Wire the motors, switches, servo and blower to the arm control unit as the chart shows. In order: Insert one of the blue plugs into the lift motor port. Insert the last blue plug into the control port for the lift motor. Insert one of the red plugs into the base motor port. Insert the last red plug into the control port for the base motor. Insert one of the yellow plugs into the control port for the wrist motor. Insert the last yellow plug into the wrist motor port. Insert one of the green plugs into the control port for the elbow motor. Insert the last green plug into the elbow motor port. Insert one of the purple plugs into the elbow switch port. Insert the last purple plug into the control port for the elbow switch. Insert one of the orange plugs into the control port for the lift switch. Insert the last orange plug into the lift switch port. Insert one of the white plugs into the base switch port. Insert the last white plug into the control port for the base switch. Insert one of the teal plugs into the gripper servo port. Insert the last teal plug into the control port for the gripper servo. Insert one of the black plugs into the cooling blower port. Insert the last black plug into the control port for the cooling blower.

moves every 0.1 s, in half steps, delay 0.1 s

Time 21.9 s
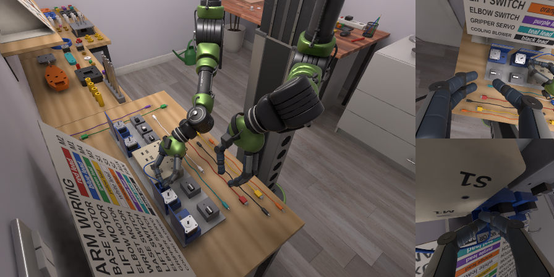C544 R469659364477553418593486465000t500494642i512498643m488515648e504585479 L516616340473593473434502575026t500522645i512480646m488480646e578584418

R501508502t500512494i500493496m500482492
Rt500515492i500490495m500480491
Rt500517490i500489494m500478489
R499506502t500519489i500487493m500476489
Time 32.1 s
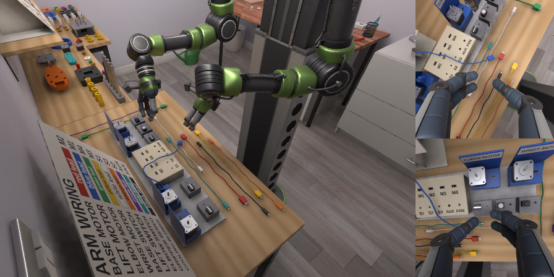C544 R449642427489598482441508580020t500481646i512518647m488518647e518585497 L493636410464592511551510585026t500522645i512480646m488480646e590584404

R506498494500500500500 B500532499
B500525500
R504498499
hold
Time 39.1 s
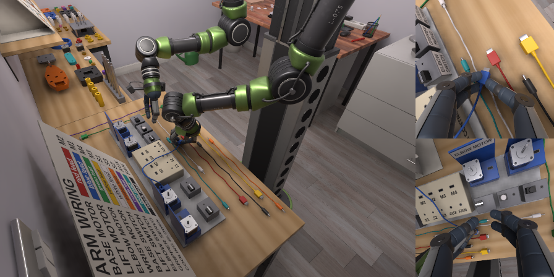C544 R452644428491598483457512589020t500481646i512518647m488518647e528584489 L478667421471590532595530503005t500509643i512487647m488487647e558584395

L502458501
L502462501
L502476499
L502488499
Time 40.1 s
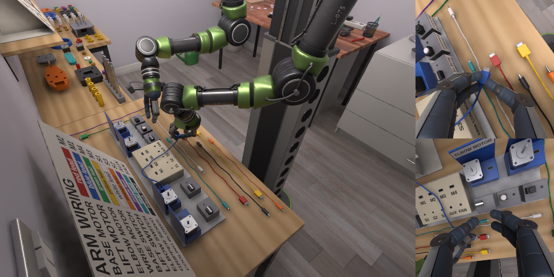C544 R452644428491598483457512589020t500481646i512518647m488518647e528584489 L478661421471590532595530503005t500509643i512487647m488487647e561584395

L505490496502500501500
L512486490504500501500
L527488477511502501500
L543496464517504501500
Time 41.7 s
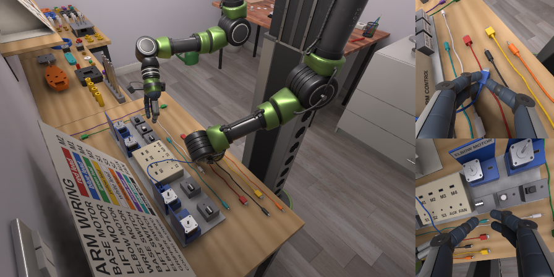C544 R452644428491598483457512589020t500481646i512518647m488518647e528584489 L498670406470574560595528513013t500515644i512485646m488485646e572586392

Lt500513503i500491501m500491501
Lt500506501i500495500m500495500
Lt500501500i500499500m500499500
hold
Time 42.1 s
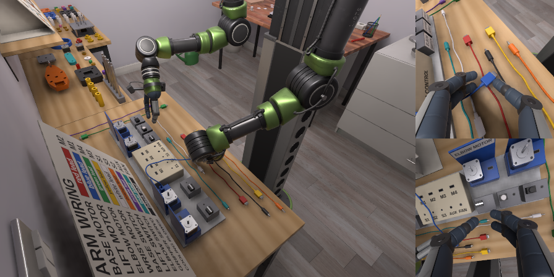C544 R452644428491598483457512589020t500481646i512518647m488518647e528584489 L498670406470574560595528513027t500523645i512479646m488478647e572586392

L502490499t500499500
L503478497
L507460489
L511448482
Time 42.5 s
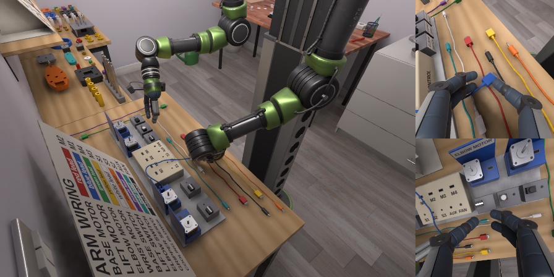C544 R452644428491598483457512589020t500481646i512518647m488518647e528584489 L498667405470574560595528513026t500522645i512479646m488479647e574586392

L513448479
L512458484
L507474489
hold
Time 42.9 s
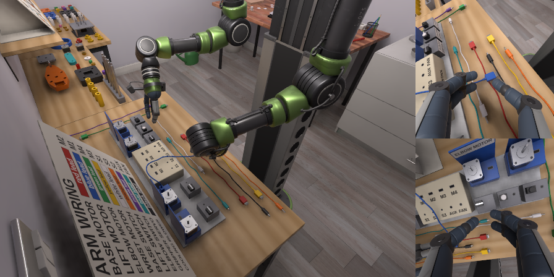C544 R452644428491598483457512589020t500481646i512518647m488518647e528584489 L500659402470574560595528513026t500522645i512479646m488479647e577586393

hold
hold
R494490508 L500496500499494498500
R484482515502502501500 L497490497497486497500
R475474522502506501500 L496482493496470495500
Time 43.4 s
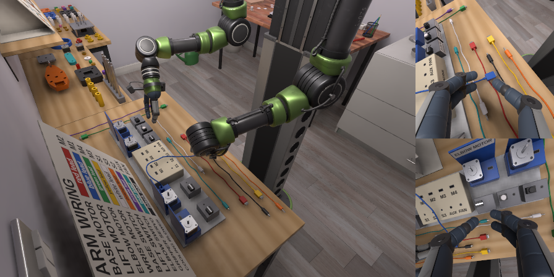C544 R451643429491598483457512589020t500481646i512518647m488518647e528584489 L500659402469575559595527515026t500522645i512479646m488479647e578586393

R472472525502506501500 L495472489495456491500
R474472525502506501500 L497460484494442487500
R478476523504506501500 L502452485497434482500
R486484515 L508444485499430477500
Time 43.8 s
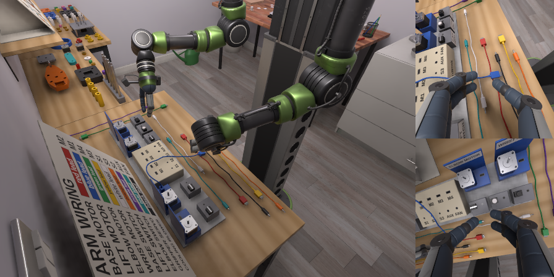C544 R446639433490598485460510591020t500481646i512518647m488518647e526585487 L498653399459579546589522540026t500522645i512479646m488479647e586585396

R494492508502502501500 L515440489503430476500
L521440494506436477500
L524446497508444479500
L521458500507458483500
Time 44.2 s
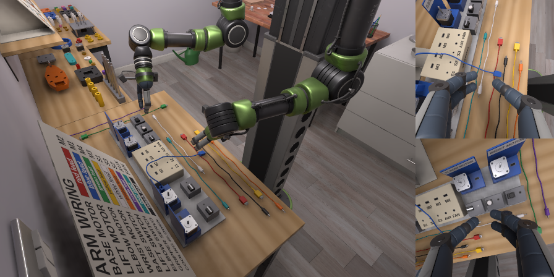C544 R445637434489598486461508592020t500481646i512518647m488518647e526585487 L501642397456585528564508576026t500522645i512479646m488479647e594584400

L517470501507472489500
L509482501505486494500
hold
L502498501
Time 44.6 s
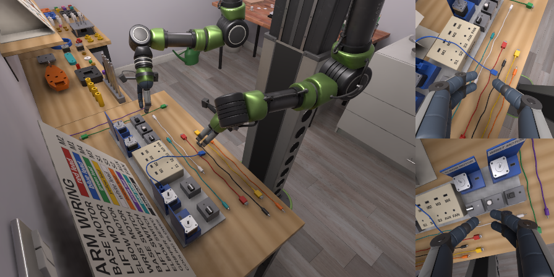C544 R445637434489598486461508592020t500481646i512518647m488518647e526585487 L503638397457587525554503584026t500522645i512479646m488479647e597584401

hold
hold
B499497500
B495487500
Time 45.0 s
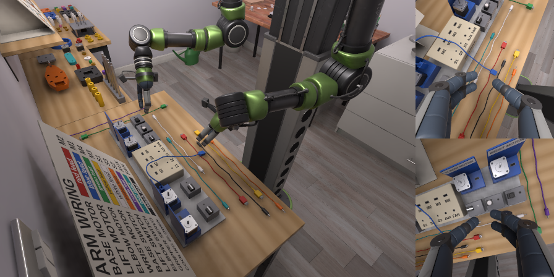C544 R445637434489598486461508592020t500481646i512518647m488518647e526585487 L503638397457587525554503584026t500522645i512479646m488479647e597584401

B490473500
B486460500
B483450500
B481445500
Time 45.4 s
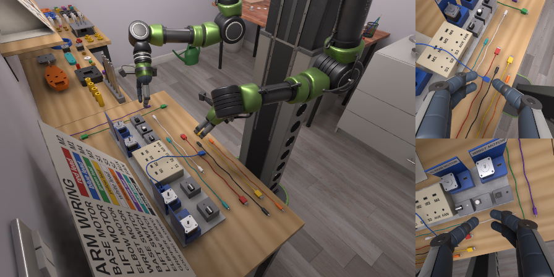C544 R440637450489598487461508592020t500481646i512518647m488518647e521585503 L499638412457587525554502584026t500522645i512479646m488479647e593584417

B480445500
B482450500
B485458500
B490470500
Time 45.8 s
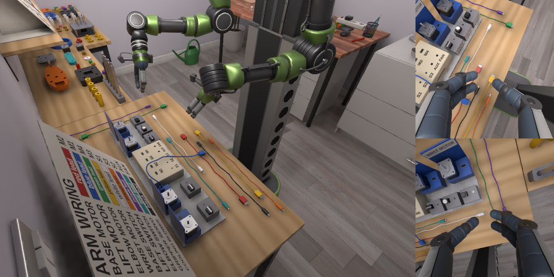C544 R433637475489598486461509592020t500481646i512518647m488518647e514585525 L491638437457587525554503584026t500522645i512479646m488479647e586584439

B495484500
hold
hold
hold
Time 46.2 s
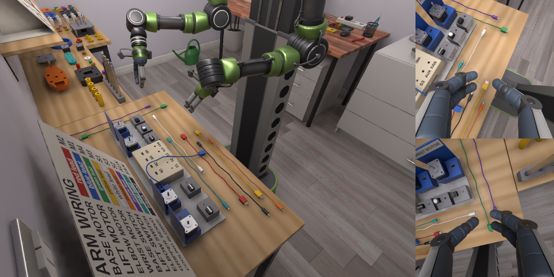C544 R432637476489598486461508592020t500481646i512518647m488518647e513585529 L491638438457587525554503584026t500522645i512479646m488479647e584584443

hold
hold
hold
hold
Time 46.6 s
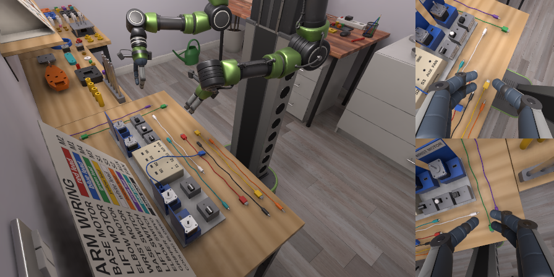C544 R432637476489598486461508592020t500481646i512518647m488518647e513585529 L490638439457587525554503584026t500522645i512479646m488479647e584584443

hold
hold
hold
L500500494497504505500
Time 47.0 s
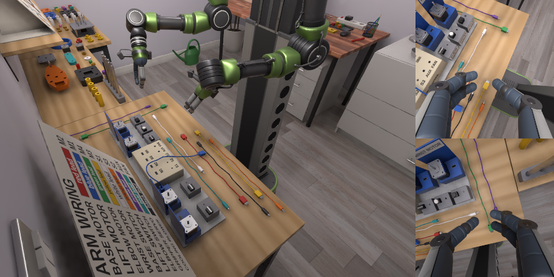C544 R432637476489598486461508592020t500481646i512518647m488518647e513585529 L490638439457587525554503584026t500522645i512479646m488479647e584584443

L498500488492510509500
L497500478484518515500
L496500468477526522500
L500500458469536528500
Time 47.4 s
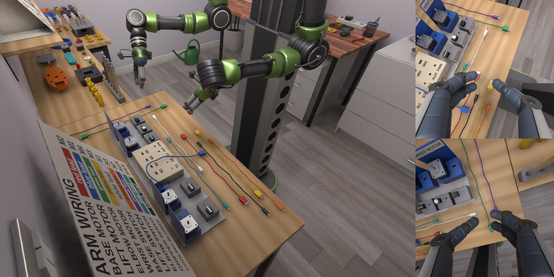C544 R432637476489598486461508592020t500481646i512518647m488518647e513585529 L490638435452585523561514578026t500522645i512479646m488479647e584584444

L504498453466546531500
L510498451463554530500
L516498451464558526500
L518506457464560519500
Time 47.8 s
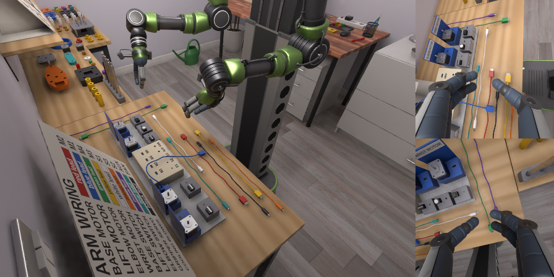C544 R432637476489598486461508592020t500481646i512518647m488518647e513585529 L491638425443579523578543545026t500522645i512479646m488479647e585583445

L517512461467562514500
L512522465471566507500
L507530467475568501500
L500536466482570495500
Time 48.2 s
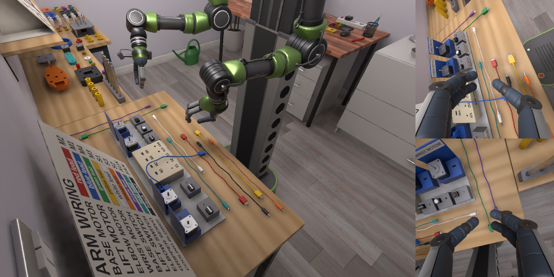C544 R432637476489598486461508592020t500481646i512518647m488518647e513585529 L493642419450581531586552503026t500522645i512479646m488479647e581584444

L498538467484570490500
L500536466488570487500
L504532465489570485500
L510526464492570481500
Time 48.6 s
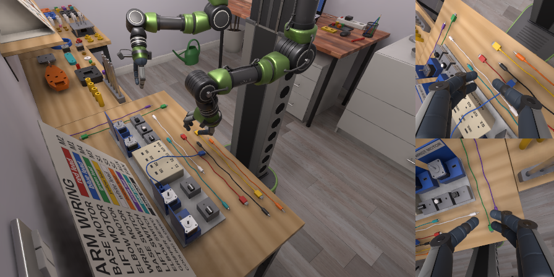C544 R432637476489598486461508592020t500481646i512518647m488518647e513585529 L493649413473586543582544463026t500522645i512479646m488479647e571586438

L514522462495568478500
L516520462497564476500
L514520464499556477500
L512520469499546482500
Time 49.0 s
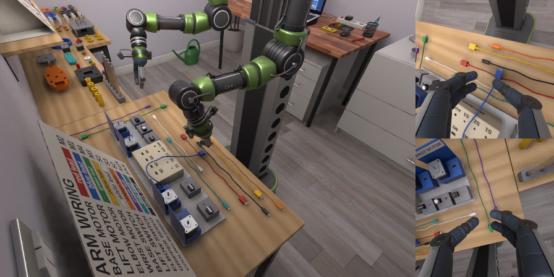C544 R432637476489598486461508592020t500481646i512518647m488518647e513585529 L496653406502588547567533433026t500522645i512479646m488479647e560586432

L510522478500534485500
L509522487500520492500
L506522494
L504514499499502498500
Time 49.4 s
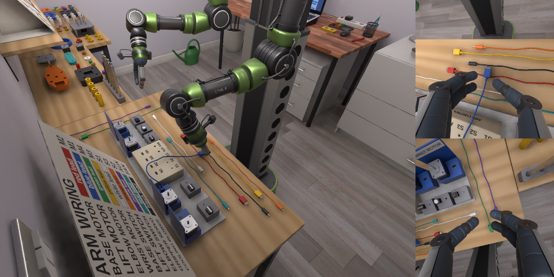C544 R432637476489598486461508592020t500481646i512518647m488518647e513585529 L497657403513588546560530426026t500522645i512479646m488479647e555585430

hold
hold
hold
L502510506
L503522510
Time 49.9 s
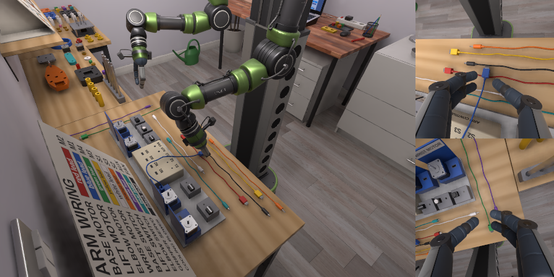C544 R432637476489598486461508592020t500481646i512518647m488518647e513585529 L497658403513588546560530426026t500522645i512479646m488479647e555585430

L505538517500502500500
L506546519
L505546517502502499500
L503540510
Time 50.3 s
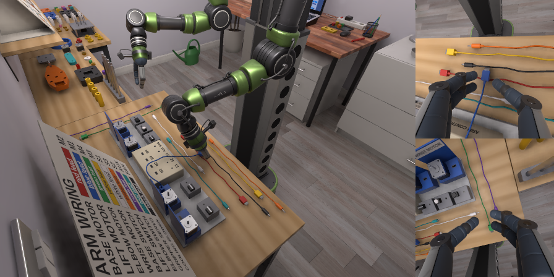C544 R432637476489598486461508592020t500481646i512518647m488518647e513585529 L498665406514588546559530425026t500522645i512479646m488479647e554585430

L499530504500500500500
L499520502
L500510500
hold
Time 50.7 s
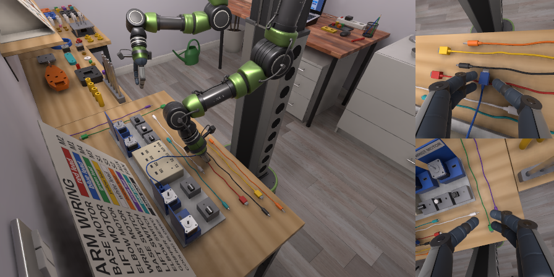C544 R432637476489598486461508592020t500481646i512518647m488518647e513585529 L498670407514588546559529425026t500522645i512479646m488479647e552585429

hold
hold
Lt500496500i500505500m500505500
hold
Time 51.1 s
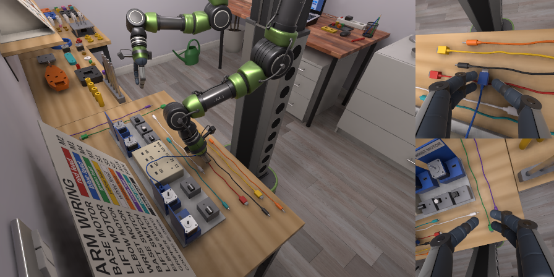C544 R432637476489598486461508592020t500481646i512518647m488518647e513585529 L498670407514588546559529425024t500521645i512480646m488480647e552585429

Lm500505500
Lt500496501i500505500m500506500
Lt500496501i500505500m500505500
Lt500496500i500505500m500506500
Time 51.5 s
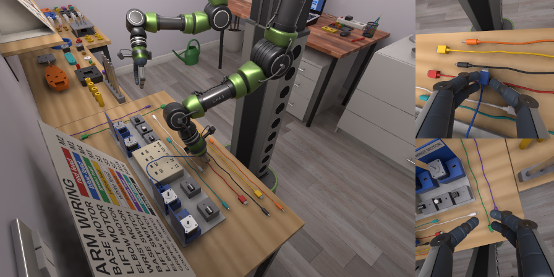C544 R432637476489598486461508592020t500481646i512518647m488518647e513585529 L498670406514588546559529425013t500516646i512486647m488486647e552585429

Lt500495500i500505500m500506500
Lt500497500i500505500m500506500
L501500502t500498500i500501500m500502499
Lt500488494i500509496m500511495
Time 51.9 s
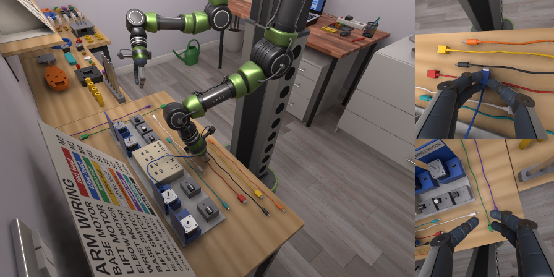C544 R432637476489598486461508592020t500481646i512518647m488518647e513585529 L498670407514588546559530425008t500514646i512489647m488489648e552585429

Lt500478489i500517492m500518491
Lt500472484i500523489m500524488
L502500501i500519491
Lt500479489i500516493m500522490
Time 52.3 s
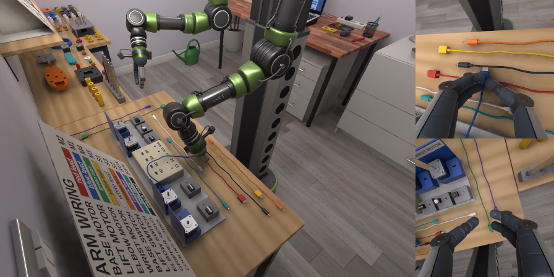C544 R432637476489598486461508592020t500481646i512518647m488518647e513585529 L498670407514588546559530425001t500509643i512493645m488489648e552585429

Lt500483492i500513495m500519491
Lt500487494i500510496m500516493
L502498501t500491497i500506498m500513495
L502490501t500495499i500503499m500509496
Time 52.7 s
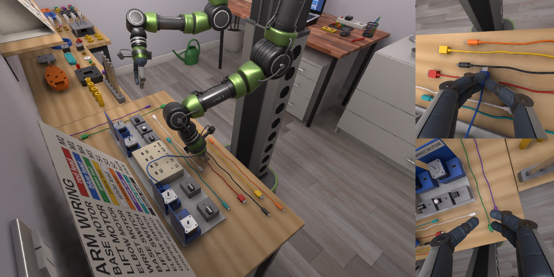C544 R432637476489598486461508592020t500481646i512518647m488518647e513585529 L498670407514588546559530425001t500509644i512493645m488488648e552585429

L502478501t500497500i500501500m500508497
L502462499t500497499
L502458501t500495498i500501500m500509496
L502464501t500494497m500510496
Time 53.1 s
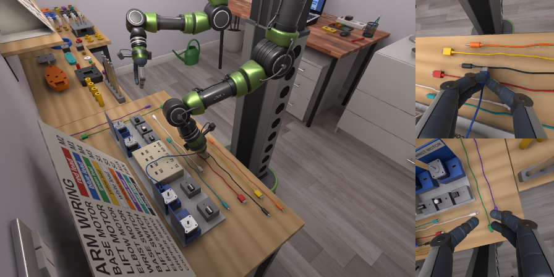C544 R432637476489598486461508592020t500481646i512518647m488518647e513585529 L498664407514588546559530425002t500510645i512494645m488488648e554585430

L502476501t500493497i500503499m500511496
hold
Lt500491496m500512495
Li500503499m500513495
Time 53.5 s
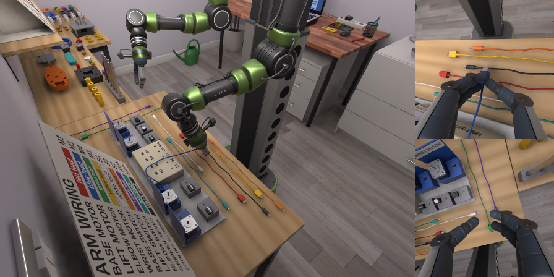C544 R432637476489598486461508592020t500481646i512518647m488518647e513585529 L498661407514588546559530425001t500510645i512496645m488488648e555585430

Lt500490495i500504498
Lt500489495m500514494
L502498499499500502500
L499500496494502508500t500488495i500505498m500515494
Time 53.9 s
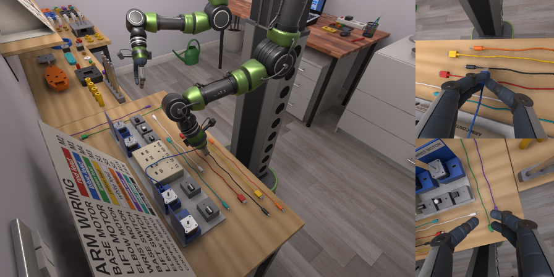C544 R432637476489598486461508592020t500481646i512518647m488518647e513585529 L498661407513588545559530425000t500509644i512497644m488488648e555585430

L496498493489504518500t500488494i500505498m500516493
L492494488482506531500
L488484483475508541500t500486493i500506497m500518492
L485470477470510551500i500507497
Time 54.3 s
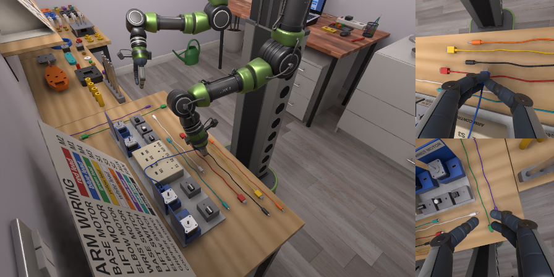C544 R432637476489598486461508592020t500481646i512518647m488518647e513585529 L496661404501593537552531420000t500508644i512497644m488488648e563586434

L480452477465510557500t500485493m500519492
L476436476464510559500t500484492i500507496m500520491
L468430470464510561500
L456436459464512561500t500483491i500508496m500521490
